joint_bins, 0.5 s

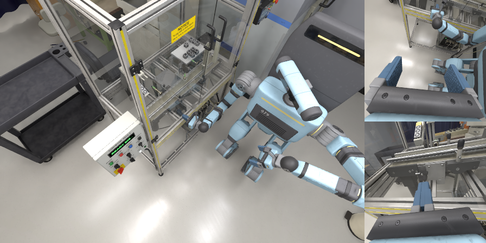R joints -10 13 1 123 109 91 68, 399 -509 949, 14 -99 -9, -99 -14 0, 0. L joints 122 43 -110 130 -63 28 -9, 420 42 1213, 6 -76 -64, -100 -8 0, 92. Torso joints 324. Camera 972 -37 2255, -36 -31 -88, -68 74 2

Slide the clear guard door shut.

129 119 113 132 117 130 124 116 128 128 128 128 128 128 128 249 128
